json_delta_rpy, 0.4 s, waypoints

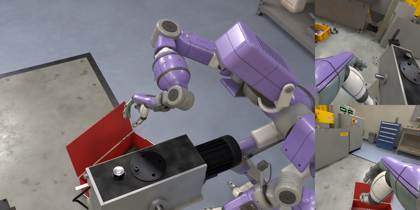R 599 -218 671, 46 -4 -89, 20 -97 15, 28, tips 15 25 124, 23 68 125, 7 68 125, -10 41 66. L 489 177 676, 7 -74 -67, -91 -33 27, 96, tips 15 12 123, 21 -106 124, 4 -106 125, -13 -107 122. Camera 959 648 1690, -33 -62 -71, -90 43 4

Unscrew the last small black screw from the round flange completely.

{"right": {"position": {"x": 39.7, "y": 129.6, "z": 34.8}, "rotation": {"roll": 3.2, "pitch": 18.1, "yaw": -16.4}, "thumb": {"thumb_x": 0.1, "thumb_y": -0.1, "thumb_z": 0.0}, "ring": {"ring_x": 0.0, "ring_y": 0.1, "ring_z": -0.6}}, "left": {"position": {"x": 0.1, "y": 0.0, "z": 0.0}, "rotation": {"roll": 0.0, "pitch": -0.1, "yaw": 0.0}}}
